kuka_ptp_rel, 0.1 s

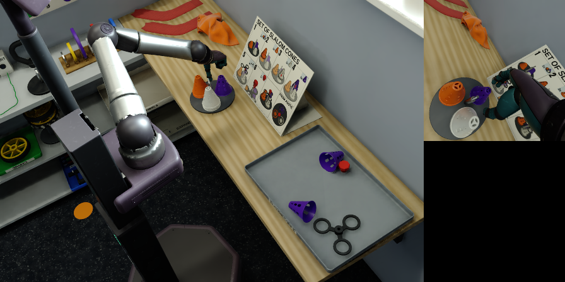R joints -72 66 -59 101 -68 -36 107, 542 286 145, 0 0 -100, 90 43 0, 62, tips 15 8 125, 24 86 126, 7 85 125, -10 40 66, -22 39 59. Torso joints 783. Base. Camera -191 -992 1434, 29 58 -76, 79 -60 -16

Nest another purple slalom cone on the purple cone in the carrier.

PTP_REL {A1 -1.67, A2 -0.40, A3 -0.11, A4 1.24, A5 -1.74, A6 2.54, A7 5.12}
GRIP(62.7)
